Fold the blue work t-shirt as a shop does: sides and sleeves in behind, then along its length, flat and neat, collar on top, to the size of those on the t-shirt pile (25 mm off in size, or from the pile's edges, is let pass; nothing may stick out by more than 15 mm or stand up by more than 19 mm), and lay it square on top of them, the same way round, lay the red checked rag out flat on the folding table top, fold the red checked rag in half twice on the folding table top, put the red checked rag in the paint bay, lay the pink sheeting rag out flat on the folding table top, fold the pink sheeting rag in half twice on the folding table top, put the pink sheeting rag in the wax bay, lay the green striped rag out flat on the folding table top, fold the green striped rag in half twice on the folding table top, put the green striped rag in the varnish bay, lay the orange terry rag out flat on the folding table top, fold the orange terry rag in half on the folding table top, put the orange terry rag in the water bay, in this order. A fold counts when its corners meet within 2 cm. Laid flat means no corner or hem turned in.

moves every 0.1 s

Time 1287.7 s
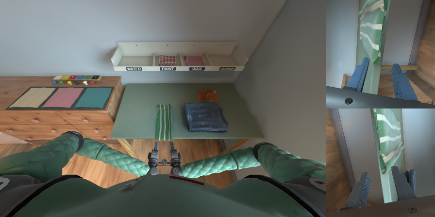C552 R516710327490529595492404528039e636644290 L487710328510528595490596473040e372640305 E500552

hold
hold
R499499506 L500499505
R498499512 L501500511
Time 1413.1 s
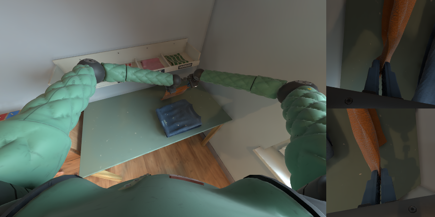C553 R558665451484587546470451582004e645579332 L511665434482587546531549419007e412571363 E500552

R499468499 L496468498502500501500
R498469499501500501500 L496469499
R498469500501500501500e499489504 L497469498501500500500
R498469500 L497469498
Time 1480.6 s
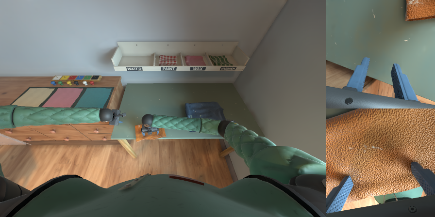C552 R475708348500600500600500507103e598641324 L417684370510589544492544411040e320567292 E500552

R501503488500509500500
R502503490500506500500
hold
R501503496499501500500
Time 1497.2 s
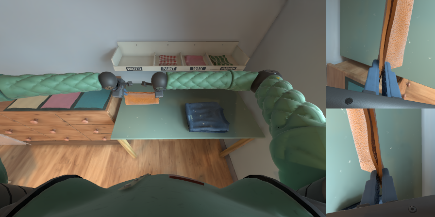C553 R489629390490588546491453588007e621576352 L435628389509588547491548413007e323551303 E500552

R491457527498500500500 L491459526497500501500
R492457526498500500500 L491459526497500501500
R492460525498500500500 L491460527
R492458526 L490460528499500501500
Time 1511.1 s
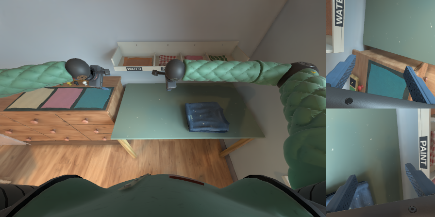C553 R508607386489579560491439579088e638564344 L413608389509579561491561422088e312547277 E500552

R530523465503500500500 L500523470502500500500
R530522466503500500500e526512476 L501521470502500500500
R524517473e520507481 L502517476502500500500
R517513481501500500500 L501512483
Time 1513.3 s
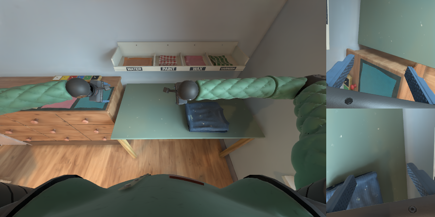C552 R520618372490577563491436576090e652570332 L413618377510576564492565424090e308551268 E500552

hold
hold
hold
hold
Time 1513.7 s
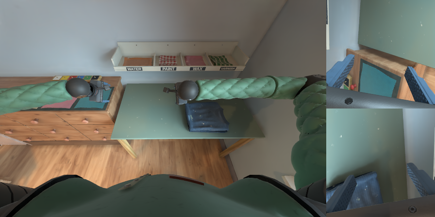C552 R520618372490577563491436576090e652570332 L413618377510576564492565424090e308551268 E500552

done
